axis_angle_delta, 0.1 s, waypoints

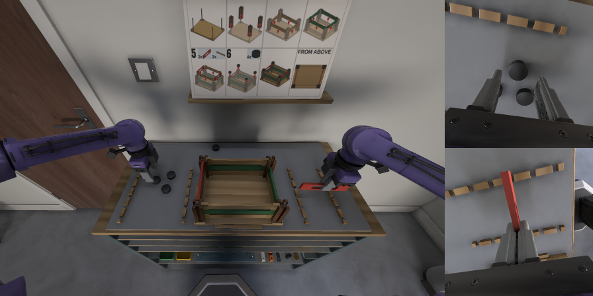R 411 -358 104, 0 1 -100, -100 5 0, 7. L 499 269 67, 0 0 -100, 100 -2 0, 52. Base. Camera 130 -1 592, 69 -1 -72, -1 -100 0

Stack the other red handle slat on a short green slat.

right position: -0.1 0.9 3.1; rotation: -0.06 0.00 -1.00 8.5; gripper: 0.0
left position: 0.0 -0.1 0.1; rotation: -0.98 0.18 0.11 0.7
base: 0.0 0.0 0.0
